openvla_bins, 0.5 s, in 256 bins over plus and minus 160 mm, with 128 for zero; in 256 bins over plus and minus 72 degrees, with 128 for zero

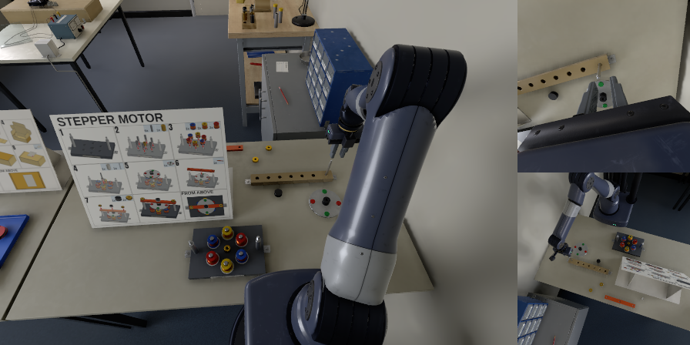R 274 -65 815, 0 61 80, 100 -5 4, 24. Base. Head -3 53. Camera 758, 0 -60 -80

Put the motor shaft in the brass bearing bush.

120 148 157 128 128 128 56 128 128 128 128 128
